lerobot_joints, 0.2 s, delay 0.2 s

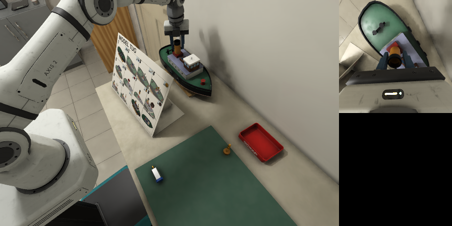R joints -18 65 50 1 66 149, 756 223 167, 0 1 -100, 75 -66 -1, 39. Torso joints 604. Base. Camera 307 -386 675, 28 50 -82, 79 -60 -10
{"j1.pos": -17.6, "j2.pos": 64.9, "j3.pos": 49.6, "j4.pos": 0.5, "j5.pos": 65.6, "j6.pos": 148.6, "grip.pos": 36, "t1.pos": 604.1, "forward.pos": 0.0, "left.pos": 0.0, "turn_left.pos": 0.0}

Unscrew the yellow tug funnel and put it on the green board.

{"j1.pos": -17.6, "j2.pos": 64.9, "j3.pos": 49.4, "j4.pos": 0.6, "j5.pos": 65.7, "j6.pos": 148.5, "grip.pos": 23, "t1.pos": 604.1, "forward.pos": 0.1, "left.pos": 0.0, "turn_left.pos": 0.0}
